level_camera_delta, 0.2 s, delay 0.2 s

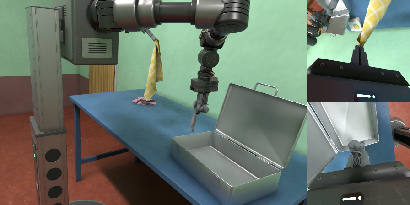R 229 294 960, 0 100 0, -92 0 -39, 13. L 4 35 1358, 72 65 -26, 14 24 96, 2. Base. Camera 541, 2 29 96, 100 -8 0

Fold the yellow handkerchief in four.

R533507456500496500497 L500500500500500500503
